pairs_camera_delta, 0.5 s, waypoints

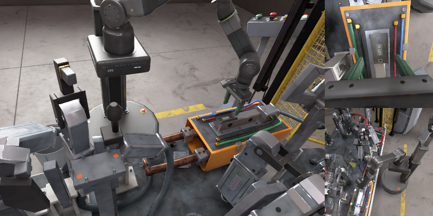R 318 -4 975, -11 73 67, -39 -65 65, 72. Camera 1352, 10 -74 -67

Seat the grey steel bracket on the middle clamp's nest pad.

position x=-6 y=+42 z=+43 rotation rx=-0.6 ry=+0.5 rz=+0.2
